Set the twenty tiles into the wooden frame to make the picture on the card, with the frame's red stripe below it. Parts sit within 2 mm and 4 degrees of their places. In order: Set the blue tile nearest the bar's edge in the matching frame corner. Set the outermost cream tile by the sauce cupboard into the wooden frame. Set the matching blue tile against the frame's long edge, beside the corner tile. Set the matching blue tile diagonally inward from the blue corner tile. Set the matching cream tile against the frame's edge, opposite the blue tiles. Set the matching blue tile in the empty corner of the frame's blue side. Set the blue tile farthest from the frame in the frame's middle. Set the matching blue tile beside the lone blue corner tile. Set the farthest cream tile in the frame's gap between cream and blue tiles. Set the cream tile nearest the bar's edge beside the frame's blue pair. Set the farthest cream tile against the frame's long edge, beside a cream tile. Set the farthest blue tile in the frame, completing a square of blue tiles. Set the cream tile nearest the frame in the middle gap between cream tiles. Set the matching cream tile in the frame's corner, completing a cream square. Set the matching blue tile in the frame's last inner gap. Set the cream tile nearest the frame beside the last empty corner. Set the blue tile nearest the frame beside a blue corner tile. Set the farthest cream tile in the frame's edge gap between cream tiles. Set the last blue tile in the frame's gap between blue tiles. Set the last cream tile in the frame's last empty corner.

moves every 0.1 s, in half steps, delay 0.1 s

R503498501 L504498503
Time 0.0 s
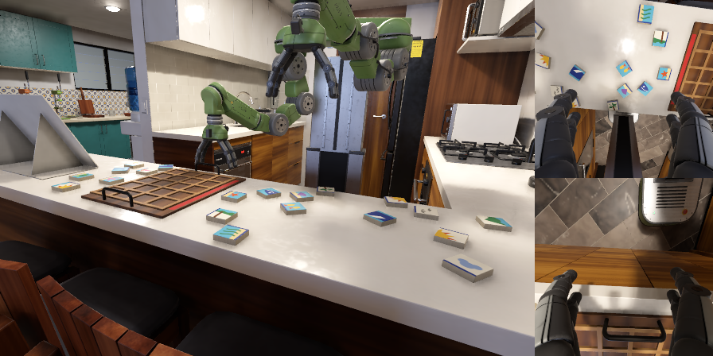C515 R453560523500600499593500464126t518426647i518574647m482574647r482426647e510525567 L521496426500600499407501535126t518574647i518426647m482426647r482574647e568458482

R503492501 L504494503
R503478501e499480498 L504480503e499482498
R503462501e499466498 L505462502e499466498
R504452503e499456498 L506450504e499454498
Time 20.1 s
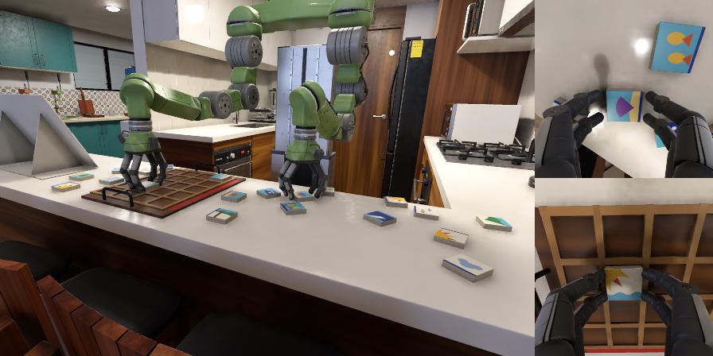C515 R416560450502600499543500590047t518469646i518532646m482532646r482469646e455506516 L527563444501600500405501467060t518537646i518461647m482462646r482538647e564522506

R501498502
hold
hold
hold
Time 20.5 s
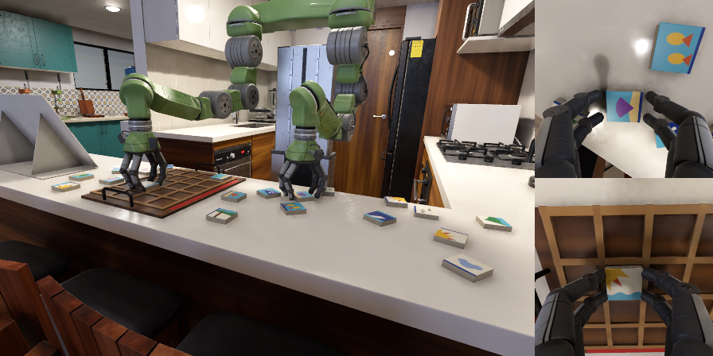C515 R416560450502600500543500590047t518469646i518532646m482532646r482469646e455506516 L526563443501600500405501467060t518537646i518461647m482462646r482538647e564522506

R501500502t500507499i500489498m500488498r500510498 L503500501t500498500i500502500m500502500r500498500
R501502502t500503499i500495499m500495499r500504499 Lt500495500i500505500m500505500r500495500
Rt500499500i500501500m500501500r500499500 Li500505500
Rt500499500r500499500 L501498502t500495500i500505500m500505500r500495500
Rt500499500i500502500m500502500r500499500 L498490501t500495500i500505500m500505500r500495500
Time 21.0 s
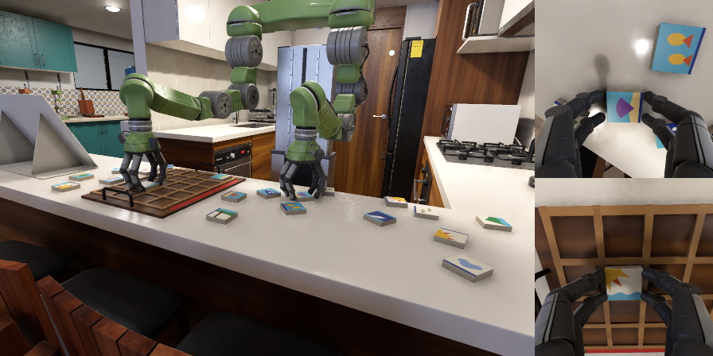C515 R416560450502600499543500590050t518467646i518533646m482533646r482467646e455506516 L527563443501600500405501467052t518533647i518466647m482466646r482534647e564522506

R501500502t500499500r500499500 L497478502500498500500t500499500i500501500m500501500r500499500
R501494502 L489464504500490500500t500497499i500506499m500505499r500495499
R501484502500502500500r500499500 L476456510500478500500t500493498i500512497m500511498r500489498
R496470505500510500500 L454464516500456500500t500490498i500515497m500514497r500486497
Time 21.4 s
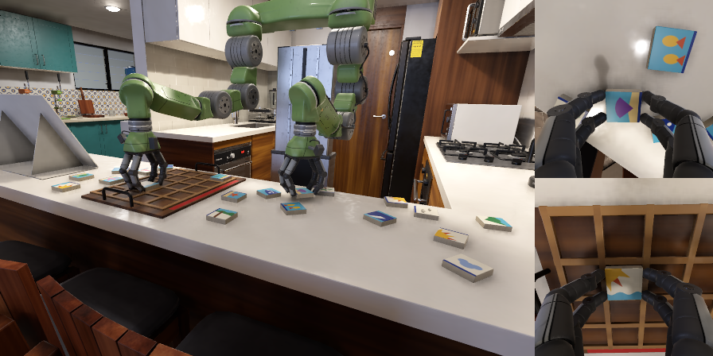C515 R416560450502600500543500590052t518466646i518534646m482534646r482467646e455505515 L525558444501600500407501463049t518532647i518467647m482467646r482532647e563519505

R488464512500524500500r500499500 L435480523500434500500
R476472522500546500500t500499500 L423494528500422500500
R465486531500566500500 L417500529500418500500
R457496537501580502500 L417500529500416500500
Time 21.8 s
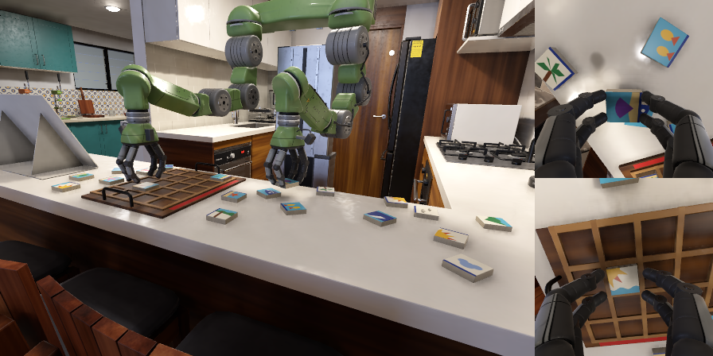C515 R412554453501600499563500578053t518466646i518534646m482534646r482466646e453504517 L511555448502600500434501425047t518531646i518468646m482468646r482531646e558520501

R455500539501586502500 L417498529501414502500
R455500539500588500500 L417496529499414503500
R455500539500586500500 L417496529499414503500
R455500539500586500500 L417496529499414503500
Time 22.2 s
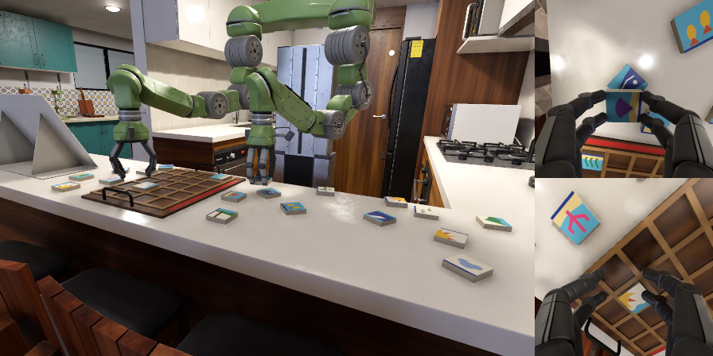C515 R402554460501600498596500528053t518466646i518534646m482534646r482466646e450507519 L493555453502600500489500401047t518531646i518468646m482468646r482531646e549519497

R457500537501586502500 L417496529500414504500
R457500537500588500500 L418498531501416506500
R458500539500588500500 L417498529501416509500
R457498540500586500500 L417498529502416511500
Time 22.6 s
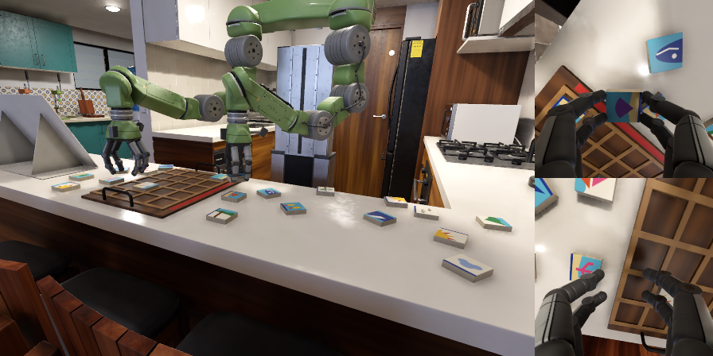C515 R393555467500600498594500466053t518466646i518534646m482534646r482466646e445510522 L476555459500600501547501412047t518531646i518468646m482468646r482531646e538521494

R458496539501584502500 L419498525502418511500
R466494532501572502500 L434498521502430511500
R475494524500554500500 L449498517501446509500
R488494514500532500500 L472500512501468506500
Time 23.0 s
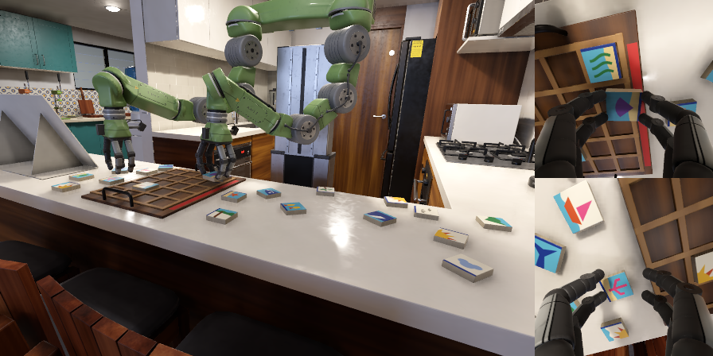C515 R384554475499600499563500422053t518466646i518534646m482534646r482466646e442511523 L460555463494600499585505448047t518531646i518468646m482477644r482522645e528524493

R497492507500514500500 L491498505502486503500
Lt500493499i500511498m500498501r500502501e514472503
L504498500t500494499i500509498m500496501r500504501
L504498500499500503500t500495499i500508499m500495502r500505501
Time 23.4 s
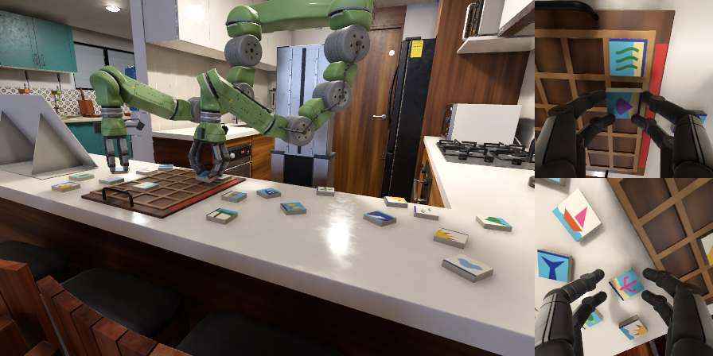C515 R383554476499600499554500416053t518466646i518534646m482534646r482466646e441511523 L457555464492600500590507457047t518532647i518468646m482479644r482520644e527524493

L503498501i500507499m500496501r500504501
Lm500498500r500502500e509468504
Lt500493499i500510498m500502500r500498500
L503498501t500493498
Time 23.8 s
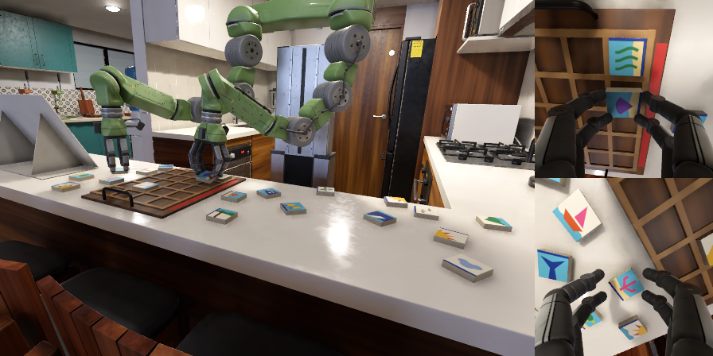C515 R383554476499600499554500416053t518466646i518534646m482534646r482466646e441511523 L457555464491600499590508457048t518532647i518468647m482476645r482524645e527525493

L503500501499500498500t500489498i500515497m500506499r500494499
L503506501493500497500
L501510502491498496500t500491498i500513497m500502499r500498499
L503512501t500493499i500510499m500497501r500503501
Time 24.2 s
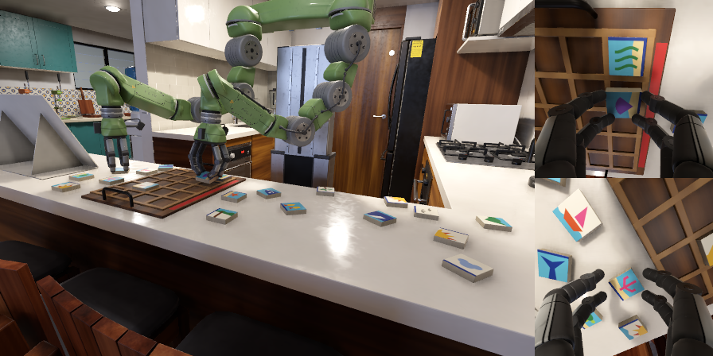C515 R383554476499600499554500416053t518466646i518534646m482534646r482466646e441511523 L457556464493600497590505457047t518531647i518468647m482481644r482519644e527525494

L503512501t500494499i500508499m500495501r500505501
L503512501498500501500t500495499i500507499m500494501r500506501
L503508501t500496499i500506499m500495501r500505501
L508506502t500497499r500506502
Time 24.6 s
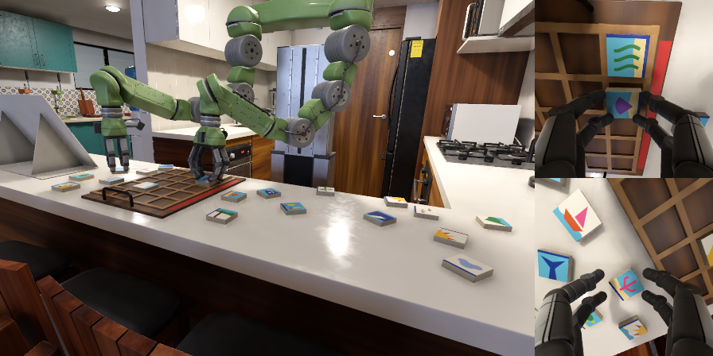C515 R383554476499600499554500416053t518466646i518534646m482534646r482466646e441511523 L457558464493600494591504458047t519531647i518467647m482476645r482522644e527526495

L512504504501500497500r500505502
L509508504503500489500t500499500i500503500m500497501
L504510502504500484500
L501510502503500486500i500499500m500497501r500506501
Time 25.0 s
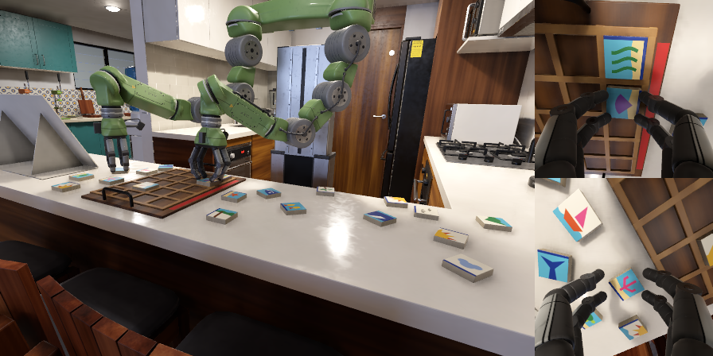C515 R383554476499600499554500416053t518466646i518534646m482534646r482466646e441511523 L457558464497600495591501458041t519528646i518472646m482474645r482524645e525524494

Lt500501500i500499500m500495502r500506501
L503498501499500503500m500494503r500506502
L504498500m500493503
Lm500492503r500500501
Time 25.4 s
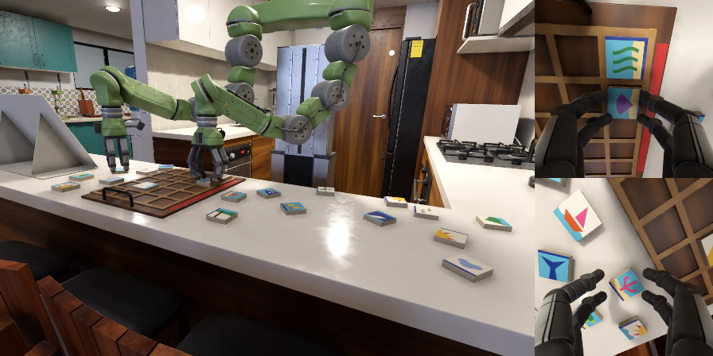C515 R383554476499600499554500416053t518466646i518534646m482534646r482466646e441511523 L457558464498600495591499458042t519529646i518471647m482473646r482530647e525524494

Lm500498501r500498500
Lr500498499
Lt500504500i500496500m500496499r500503499
Lt500509500i500491500m500490499r500509499
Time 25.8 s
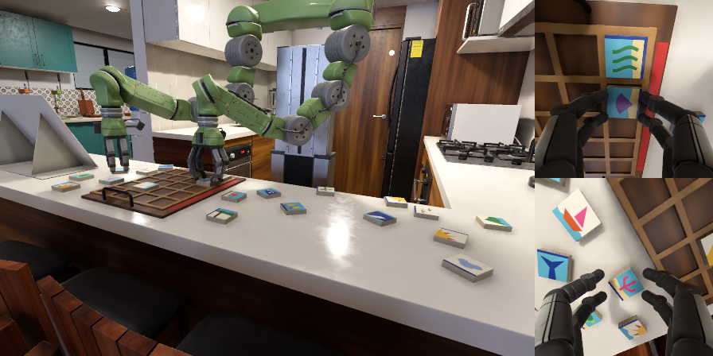C515 R383554476499600499555500416053t518466646i518534646m482534646r482466646e441511523 L457558464499600495591499458042t519529646i518471647m482469648r482529647e525524494

L503500501500502500500m500492499
L503502501499504503500m500496499
L504504502499506505500r500502500
L507506503m500501500
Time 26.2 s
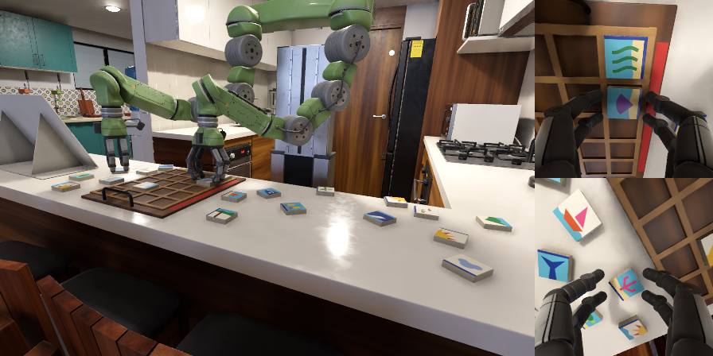C515 R383554476499600499554500416053t518466646i518534646m482534646r482466646e441511523 L457559464498600495590500456059t519538646i518463647m482461646r482538646e526525495

L505506504499502503500
L504504502
L501502502500502500500
hold
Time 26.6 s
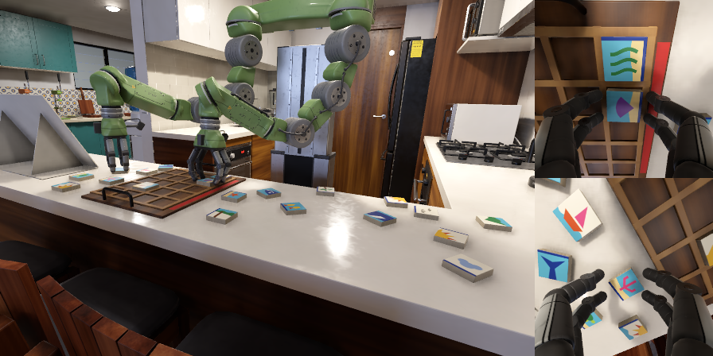C515 R383554476499600499554500416053t518466646i518534646m482534646r482466646e441511523 L457560465496600494589501455060t519538646i518462647m482462646r482538646e527526495

L503500501
hold
hold
hold
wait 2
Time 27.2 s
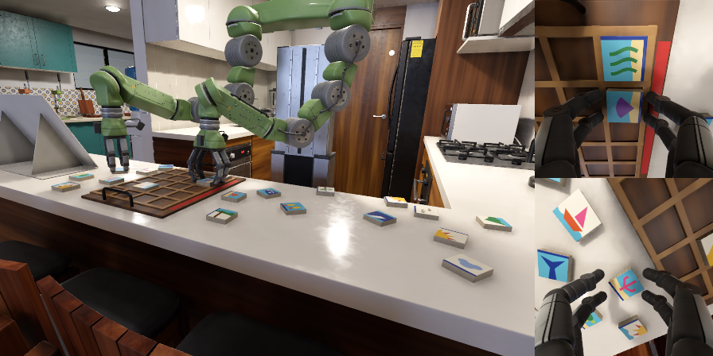C515 R383554476499600499554500416053t518466646i518534646m482534646r482466646e441511523 L457560464496600494589501454060t519538646i518462647m482462646r482538646e527526495

L505496501
hold
L503498501
hold
Lt500499500i500501500m500501500r500499500
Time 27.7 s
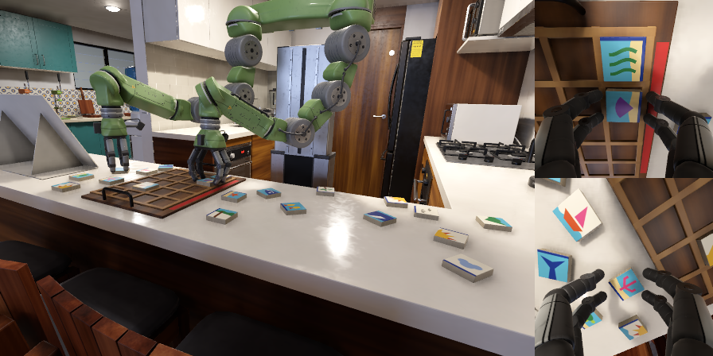C515 R383554476499600499554500416053t518466646i518534646m482534646r482466646e441511523 L457560464496600494589501454060t519538646i518462647m482462646r482538646e527526495

Lt500495500i500505500m500505500r500495500
L503500501
L504502500t500495500i500505500m500505500r500495500
Lt500496500i500501500m500505500r500495500
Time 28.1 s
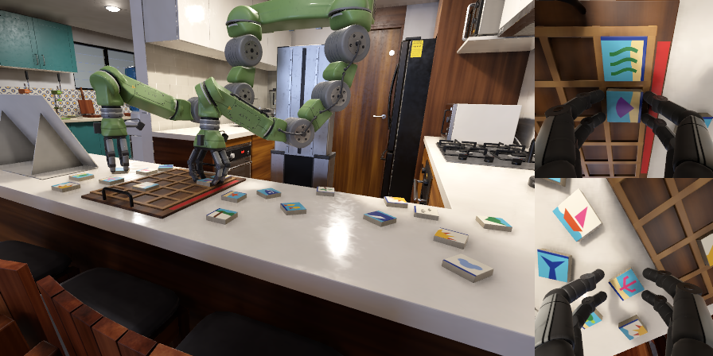C515 R383554476499600499554500416053t518466646i518534646m482534646r482466646e441511523 L457560464496600495589501454053t519534646i518465647m482466646r482534646e527526495

L504502500500498500500t500500501m500501500r500499500
L505500501500496500500t500497499i500507499m500505499r500495499
L505500504500496500500t500494498i500512498m500510498r500491498
L506500506500496500500t500492498i500513498m500511498r500489498
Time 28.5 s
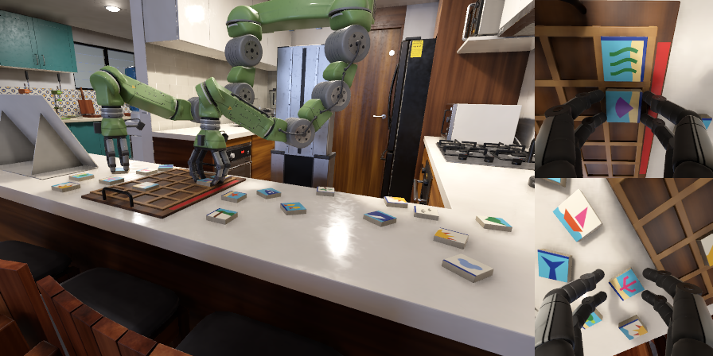C515 R383554476499600499554500416053t518466646i518534646m482534646r482466646e441511523 L457560465496600495590501456049t519532646i518467646m482468646r482532646e527526495

L505500504503498498500t500492499i500512498m500514497r500487498
L503502501507500496500t500491499i500512498m500515497r500486498
L500502500510500494500
L499502498509500495500t500491498
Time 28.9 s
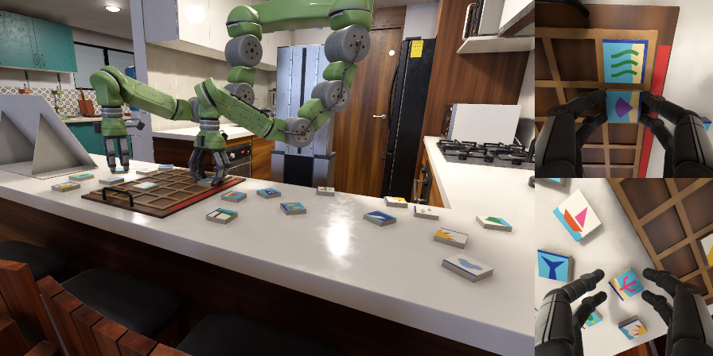C515 R383553476499600499554500416053t518466646i518534646m482534646r482466646e441511523 L458561465499600499590501457047t519531646i518468646m482468646r482531647e526525494

L502502499505500497500r500486497
hold
L503502501503500501500
hold
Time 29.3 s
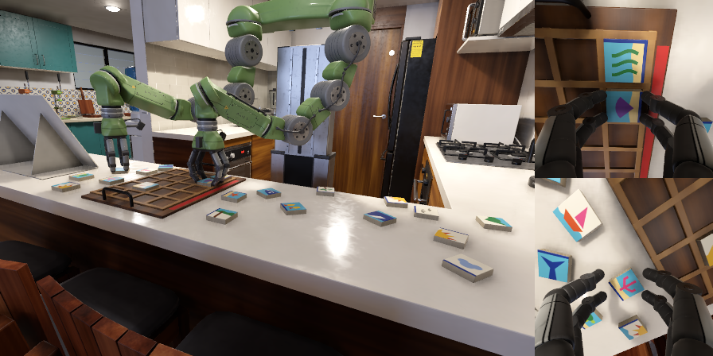C515 R383554476499600499554500416053t518466646i518534646m482534646r482466646e441511523 L457561465500600502590501457047t519531646i518468646m482469646r482532646e525524493

hold
L503498501500500500500
hold
hold
hold
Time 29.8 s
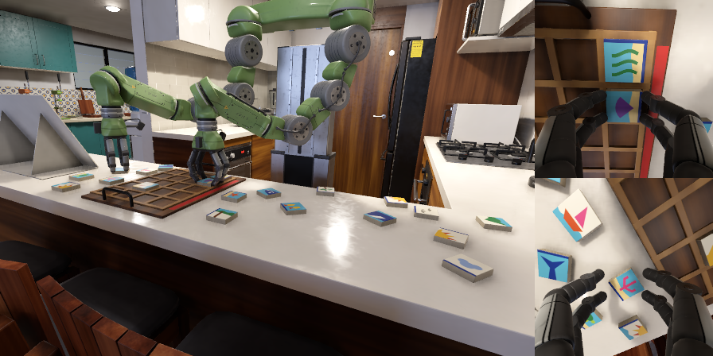C515 R383554476499600499554500416053t518466646i518534646m482534646r482466646e441511523 L457561465500600502590501457047t519531646i518468646m482469646r482531646e525524493

hold
Rt500496500i500504500m500504500r500496500 L503500501t500495499i500506499m500507499r500493499
R503500501 L503502501t500501500i500501500m500501500r500500501
Ri500503500m500503500 Li500499500m500499500r500501500
Rt500499500 Lt500501500i500498500m500498500r500502500
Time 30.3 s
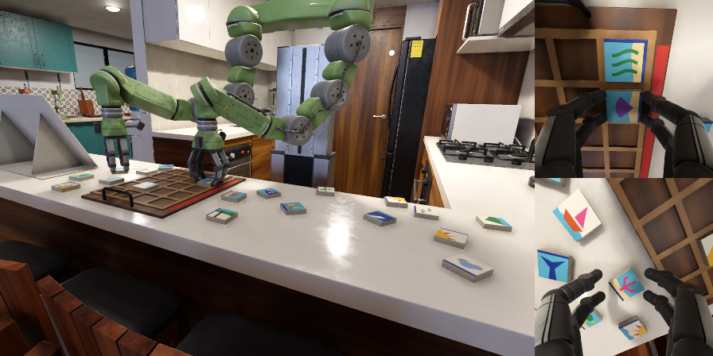C515 R383554476499600499554500416060t518462646i518538646m482538646r482462646e441511523 L457561465500600502590501457051t519533646i518467646m482467646r482533646e525524493

Lt500501500
hold
R509498499 Lr500501500
R518500499
R538500493 L505500501m500498500
R560498487 Lr500501500
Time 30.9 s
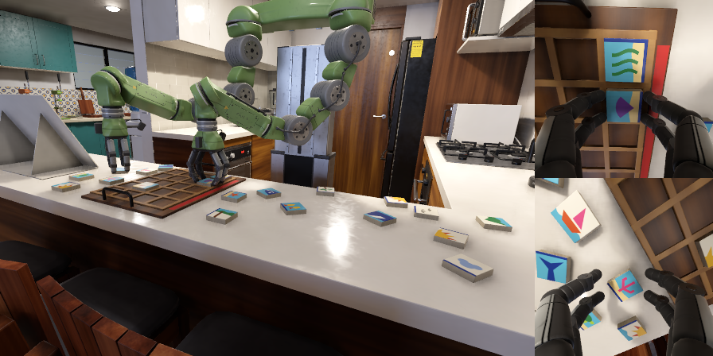C515 R385554475499600499554500416060t518462646i518538646m482538646r482462646e443512524 L457561465500600502590501457052t519534646i518466646m482467646r482533646e525524493

R579496483 L505496501
R586498483 L504488502
R587500482 L510478497500498500500
R589502481 L519466489500496500500m500501500
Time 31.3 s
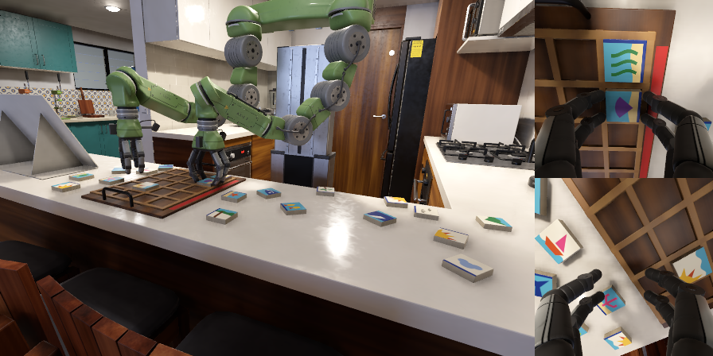C515 R400554472498600499554500416060t518462646i518538646m482538646r482462646e453515526 L458560465500600502590501457052t519534646i518466646m482465646r482534646e525523493

R589500481 L541468468500492500500
R589498481 L567480448500488500500
R587498482 L586494429500484500500t500501500m500500501
R586500483 L595498422499482498500
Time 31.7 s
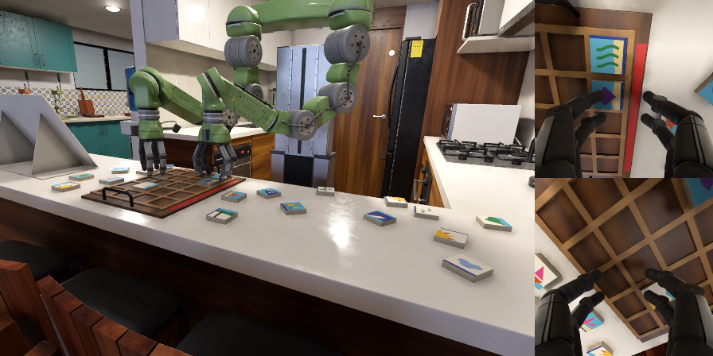C515 R418554468498600499554500416060t518462646i518538646m482538646r482462646e461517528 L467555457500600502593501463052t519534646i518466646m482466646r482534646e533519491

R586500483 L599500417499480498500
R587500482 L601500416499480498500
R586500481 L599500417499480498500
R585500482 L597498416497480499500
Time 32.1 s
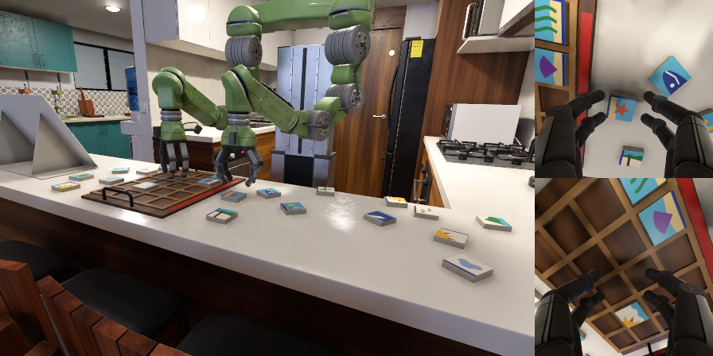C515 R436554464498600499554500416060t518462646i518538646m482538646r482462646e468519530 L488555439499600502597501477053t519535646i518466646m482466647r482534646e542519487

R585500482 L598498418497480499500
R586500483 L600500418499480498500
R587500485 L601500420499480498500
R586500483 L602500417499480498500
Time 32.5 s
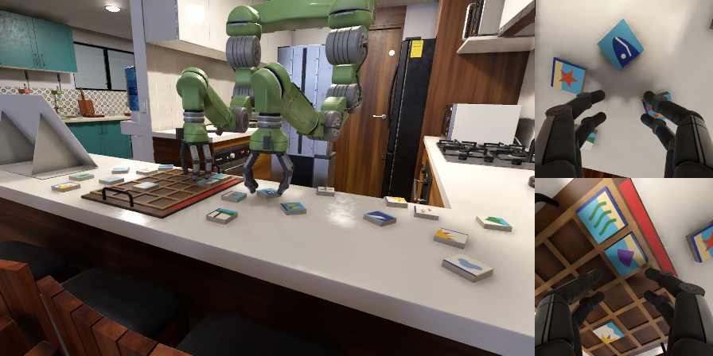C515 R453554460498600499554500416060t518462646i518538646m482538646r482462646e472520530 L508555422499600502600501491053t519535646i518466646m482466647r482534646e549519482

R585498482 L599498420499480498500
R584496480 L596496419499480498500
R585496482 L594496420499480498500
R584496484 L592498421497480499500
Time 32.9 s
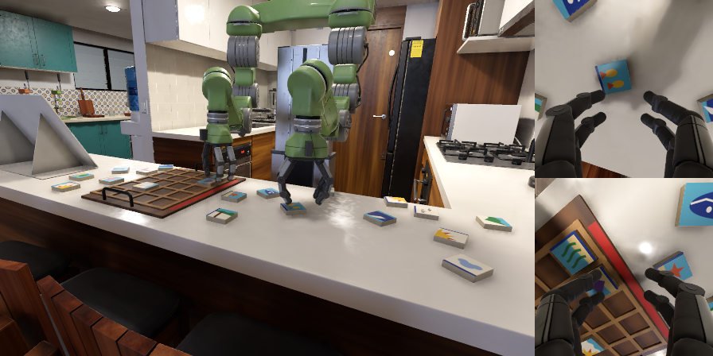C515 R471554456498600499554500416060t518462646i518538646m482538646r482462646e477520527 L528555405499600502600501505053t519535646i518466646m482466647r482534646e554517472

R585498486 L594498420497480499500
R587498485 L594498420497480499500
R586498483 L596498419499480498500
R583496483 L596500419499480498500
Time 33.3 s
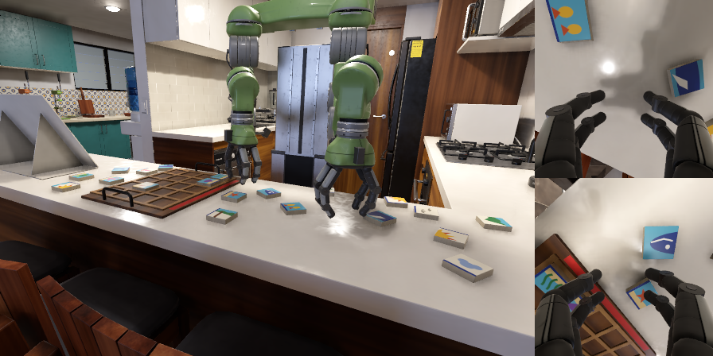C515 R488554452498600499554500416060t518462646i518538646m482538646r482462646e482520523 L548555388499600502598501519053t519535646i518466646m482466647r482534646e560514459

R575498485 L599498420497480499500
R563504488 L599496424496480498500
R543506493 L599494424496480498500
R520504498 L596494423497480499500
